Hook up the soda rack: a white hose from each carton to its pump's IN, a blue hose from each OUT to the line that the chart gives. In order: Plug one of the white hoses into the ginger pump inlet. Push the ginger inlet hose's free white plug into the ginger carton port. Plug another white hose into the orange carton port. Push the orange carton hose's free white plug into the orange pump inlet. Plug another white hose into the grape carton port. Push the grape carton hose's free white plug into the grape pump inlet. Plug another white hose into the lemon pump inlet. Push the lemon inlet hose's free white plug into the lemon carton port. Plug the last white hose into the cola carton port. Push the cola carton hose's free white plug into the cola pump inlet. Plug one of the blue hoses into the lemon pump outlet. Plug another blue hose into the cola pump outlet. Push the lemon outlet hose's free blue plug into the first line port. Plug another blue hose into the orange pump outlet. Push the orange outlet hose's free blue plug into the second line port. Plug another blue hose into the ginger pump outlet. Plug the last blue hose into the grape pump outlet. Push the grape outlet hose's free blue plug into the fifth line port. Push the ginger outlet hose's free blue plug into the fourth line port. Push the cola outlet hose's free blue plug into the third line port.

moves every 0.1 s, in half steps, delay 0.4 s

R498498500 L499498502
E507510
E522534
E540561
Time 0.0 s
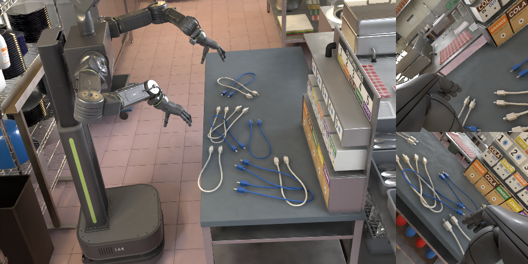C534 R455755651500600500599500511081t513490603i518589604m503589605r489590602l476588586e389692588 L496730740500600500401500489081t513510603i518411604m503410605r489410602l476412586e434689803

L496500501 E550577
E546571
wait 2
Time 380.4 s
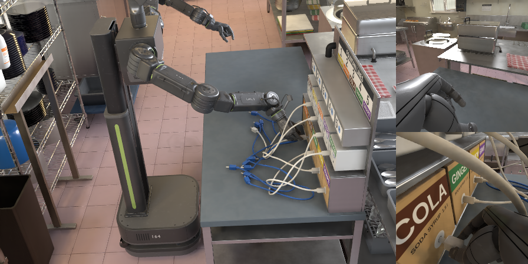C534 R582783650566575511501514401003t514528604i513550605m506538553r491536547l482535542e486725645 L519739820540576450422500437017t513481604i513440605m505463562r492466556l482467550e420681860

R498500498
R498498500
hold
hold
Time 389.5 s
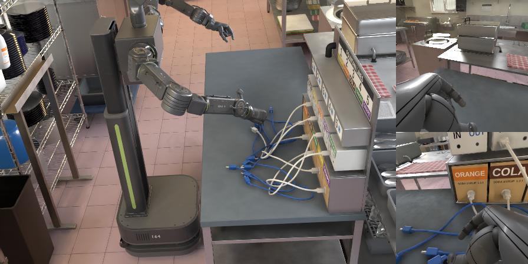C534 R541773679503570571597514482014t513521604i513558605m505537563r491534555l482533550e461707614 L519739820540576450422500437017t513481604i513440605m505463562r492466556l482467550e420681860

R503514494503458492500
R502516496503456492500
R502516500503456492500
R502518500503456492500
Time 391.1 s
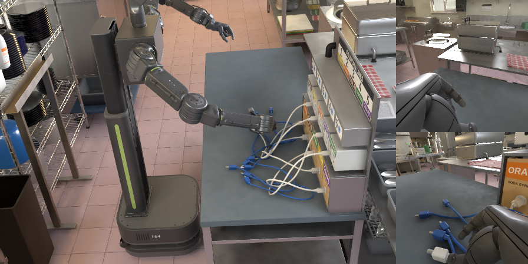C534 R543783677459571557581500558014t513521604i513558605m505537563r491534555l482533550e474727631 L519739820540576450422500437017t513481604i513440605m505463562r492466556l482467550e420681860

hold
hold
R500500498
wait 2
R500498500
hold
R498498500
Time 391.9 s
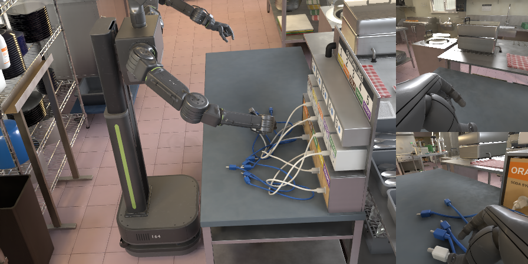C534 R543783677458571556580500560014t513521604i513558605m505537563r491534555l482533550e475727632 L519739820540576450422500437017t513481604i513440605m505463562r492466556l482467550e420681860

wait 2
R495502505
R489508511
R484514518
R481518524502500500500
R479524527t500504499i501495499m500500499e494510499
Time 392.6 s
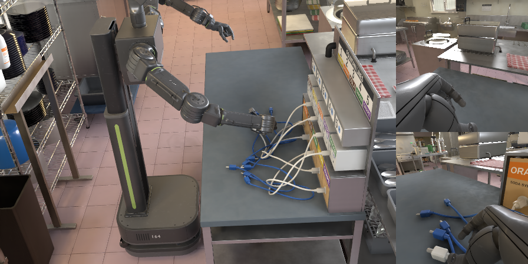C534 R544783676458571556580500560014t513521604i513558605m505537563r491534555l482533550e475727632 L519739820540576450422500437017t513481604i513440605m505463562r492466556l482467550e420681860

R479528525t500499500i500500501m499500500
R482528520t500504499i500496499m500500499
R486528514t500498501i500502500m500500501
R491524509i500501500
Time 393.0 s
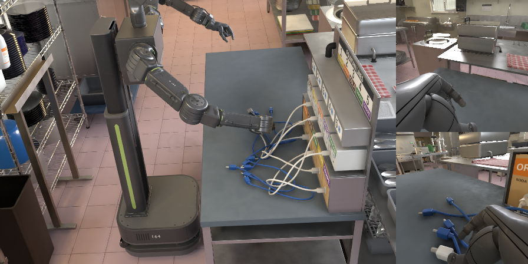C534 R542786679458571556580500560014t513521604i513558605m505537562r491534555l482533550e474728632 L519739820540576450422500437017t513481604i513440605m505463562r492466556l482467550e420681860

R493520505
hold
hold
hold
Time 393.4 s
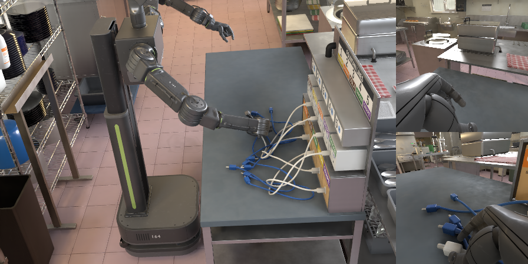C534 R539790683458571557580500560011t513522604i513556605m505537562r491534555l482533550e473730632 L519739820540576450422500437017t513481604i513440605m505463562r492466556l482467550e420681860

Rl500499500
R498500498
hold
Rt500504500i500497500
Rt500506500i500495500
Ri500495500
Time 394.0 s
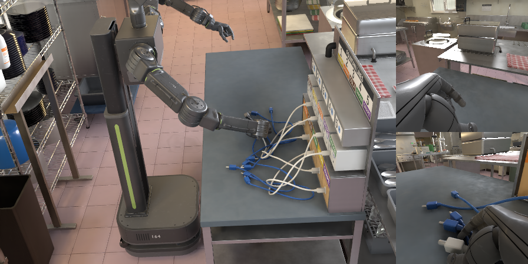C534 R539792683458571557580499560014t513521605i513558605m505537563r491534555l482533550e473732633 L519739820540576450422500437017t513481604i513440605m505463562r492466556l482467550e420681860

Rt500505500i500495500
Rt500505500i501494500
Rt500507498i501492498m500500499
Rt501519494i503481493m500500497r500500498l500501498
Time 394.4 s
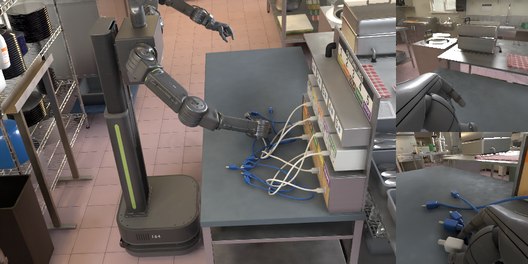C534 R539792683458571557580499560010t513524605i513555606m505537563r491534555l482532550e473732633 L519739820540576450422500437017t513481604i513440605m505463562r492466556l482467550e420681860

Rt503529487i505472486l501500498
Rt503530486i505471485m500500497r500500497l501500498
Rm500500497l501500498
Rr500500498l500500498
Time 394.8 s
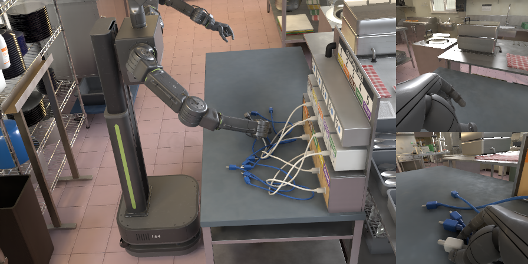C534 R539792683458571557580499560005t513526605i513552606m505537563r491534555l482532550e473732633 L519739820540576450422500437017t513481604i513440605m505463562r492466556l482467550e420681860

Ri505471485m500500497r500500498l500500498
Rr500500498l500500498
hold
Rm500500498r500500498l500501498
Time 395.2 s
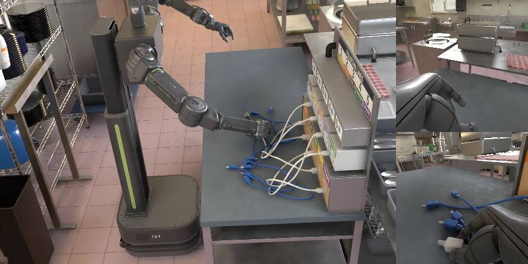C534 R539792683458571557580499560003t512528605i514551606m505537559r492534552l483533547e473732633 L519739820540576450422500437017t513481604i513440605m505463562r492466556l482467550e420681860

R498496500
R498480498
R498462496m500501498r500501499l500501499
R498446496500506502500
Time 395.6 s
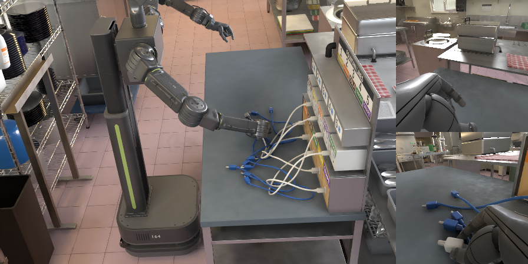C534 R539792683458571557580500560003t512528605i513551606m505537556r492533550l482533545e473732633 L519739820540576450422500437017t513481604i513440605m505463562r492466556l482467550e420681860

R498440496501514506500
R499444494499524508500
R499452492497532510500r500501499e477462458
R499462492497536512500
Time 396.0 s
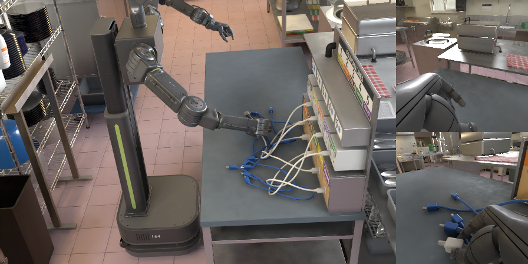C534 R539789683458571557580500560004t512528605i513551606m505538554r492534548l482534543e473731631 L519739820540576450422500437017t513481604i513440605m505463562r492466556l482467550e420681860

R499468492498540514500
R499470492498540514500
R499472492498540514500
R497472494498540514500
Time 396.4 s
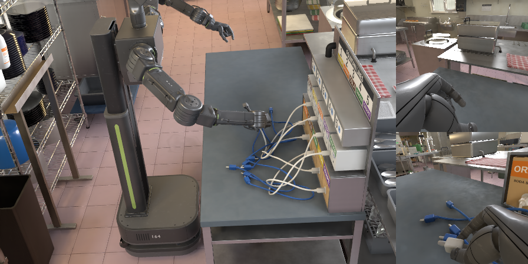C534 R539781682463570561587504549004t512528605i513551606m505538553r492535548l482535543e469725625 L519739820540576449422500437017t513481604i513440605m505463562r492466556l482467550e420681860

R497472494498540514500
R495472495498542514500e489448479
R495472495498542514500
R498472496498542514500
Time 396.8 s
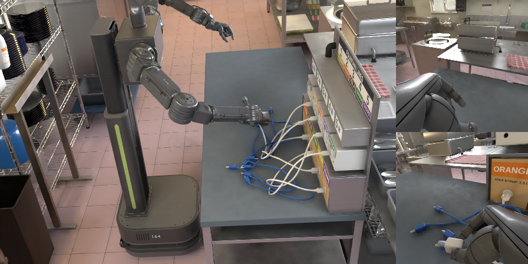C534 R539776681471568567595512529004t511528604i513551606m505538553r492535547l482535543e465720620 L519739820540576450422500437017t513481604i513440605m505463562r492466556l482467550e420681860

R500474496498540514500
R502472498502540514500
R506472497504540514500
R510472497506540515500
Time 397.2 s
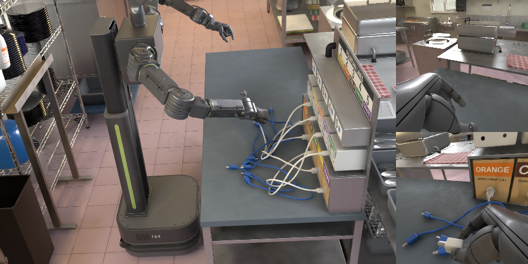C534 R539772681482568571598520506004t511528604i513551606m505538553r492535547l482535543e463712616 L519739819540576450422500437017t513481604i513440605m505463562r492466556l482467550e420681860

R512474499508540515500
R514474498508542515500
R514476500508542515500
R514474500510542515500
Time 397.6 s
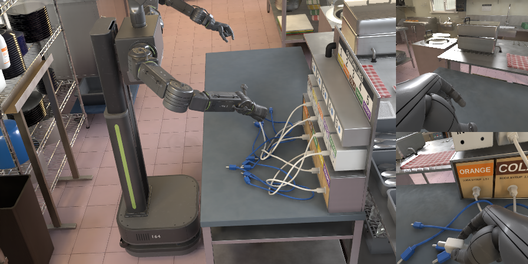C534 R540768680493566574595528485004t511528604i513551606m505538553r492535547l482535543e463704614 L519739820540576450422500437017t513481604i513440605m505463562r492466556l482467550e420681860

R516474500510542515500t506529487r499501499
R516476500510540513500
R516476500508540513500e511492507
R516474500508540513500
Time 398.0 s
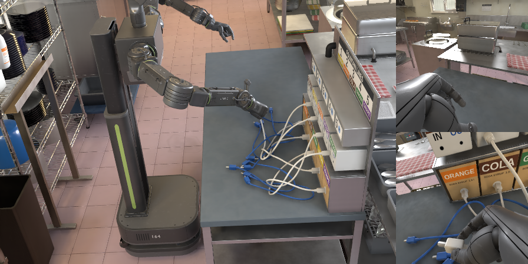C534 R543764680506563578585538464004t511528604i513551606m505538553r492535547l482535543e463700615 L519739819540576450422500437017t513481604i513440605m505463562r492466556l482467550e420681860

R516472500508542515500
R516474500510542515500
R516474502510540515500
R518476502510540513500
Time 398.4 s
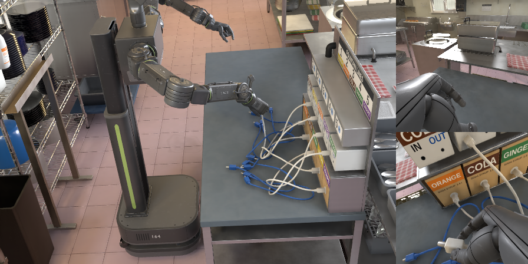C534 R546760680517560578574545450004t511528605i513551606m505538553r491536547l482535543e464700615 L519739819540576450422500437017t513481604i513440605m505463562r492466556l482467550e420681860

R523478503510540513500
R527478507511540511500
R531478508513540509500e531492525
R535478510515540506500 Le500506500
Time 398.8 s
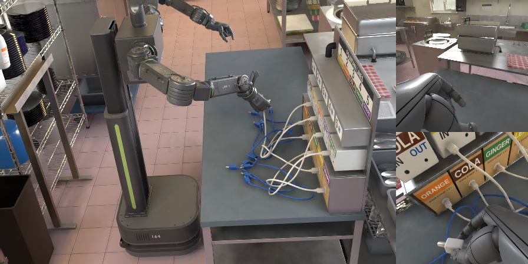C534 R550756680529558576557553438004t511528605i513551606m505538553r491536547l482535543e466699616 L519739820540576450422500437017t513481604i513440605m505463562r492466556l482467550e420681860

R539480507515542506500e536492528
R541482507515542506500
R543480507515542504500t507529487
R543480509515540504500
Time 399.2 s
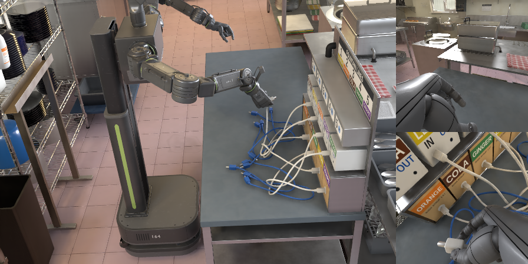C534 R555753681542555572539561431004t511528605i513551606m505538553r491536547l482535543e470698619 L519739819540576450422500437017t513481604i513440605m505463562r492466556l482467550e420681860

R548480511515540504500
R557482509515540504500
R567484508515538504500e547518553
R573488507513534505500
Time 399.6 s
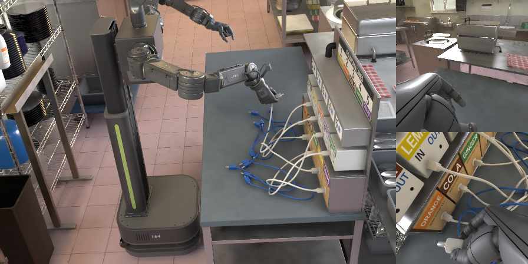C534 R562750682556551565521568429004t511528605i513551606m505538553r491536547l482535543e475697623 L519739820540576450422500437017t513481604i513440605m505463562r492466556l482467550e420681860

R573492507513530505500
R563492505508522503500
R549494502t504529486
R530496500502506500500
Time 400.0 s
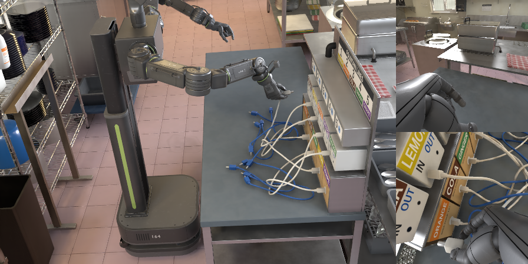C534 R572747683567548556504573432004t512528605i513551606m505538553r491536547l482535543e481698630 L519739820540576450422500437017t513481604i513440605m505463562r492466556l482467550e420681860

hold
hold
hold
hold
